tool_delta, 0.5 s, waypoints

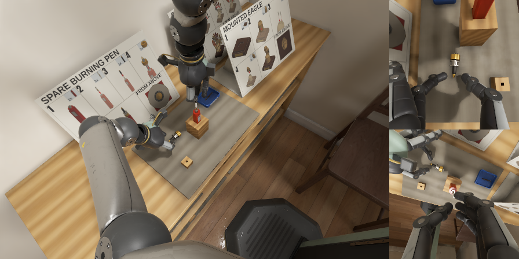R -19 489 423, 2 100 7, 28 -7 96, 4, tips 0 -12 145, 23 9 147, 0 10 147, -23 9 147. L -130 659 370, 32 86 39, 70 7 -71, 27, tips 0 23 145, 23 -99 132, 0 -21 146, -23 -103 129. Base. Camera 717, -4 85 52, 100 5 0

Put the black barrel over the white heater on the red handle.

R500500500500500500499t500501500i500500500m500499500r500500500 L500501530500500500492t500496499i500497497m500502501r500500500 B500500500
